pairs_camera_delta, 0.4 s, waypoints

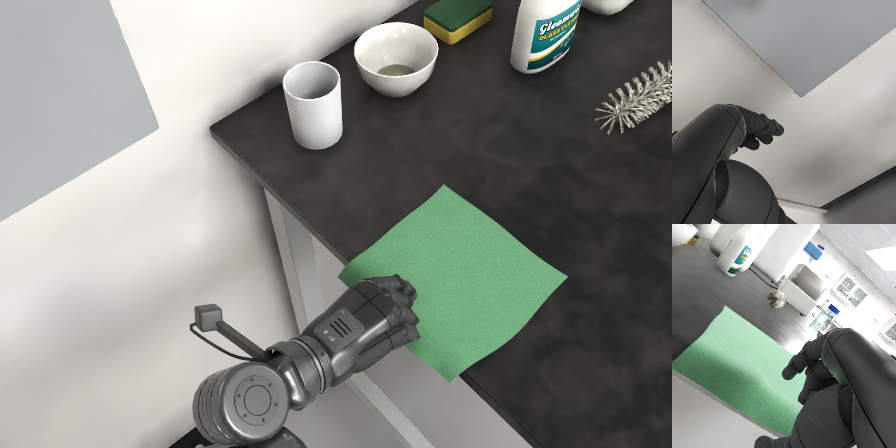R 59 108 773, 47 19 86, 60 -79 -15, 38, tips 15 10 124, 15 83 126, 6 43 74, -10 41 66, -21 39 59. L -462 169 539, 7 59 80, 64 59 -49, 96, tips 15 12 123, 21 -106 124, 4 -106 125, -13 -107 122, -28 -104 102. Camera 1605, -7 -59 -80

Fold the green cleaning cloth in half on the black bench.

R: position x=+24 y=-4 z=+26 rotation rx=+3.3 ry=+2.9 rz=-2.4 grip=+1 thumb thumb_x=+0 thumb_y=+0 thumb_z=+0 index index_x=+0 index_y=+0 index_z=+0 middle middle_x=+0 middle_y=+0 middle_z=+0 ring ring_x=+0 ring_y=+0 ring_z=-1 little little_x=+0 little_y=+0 little_z=+0 | L: position x=+1 y=+0 z=-1 rotation rx=+0.1 ry=+0.0 rz=+0.0
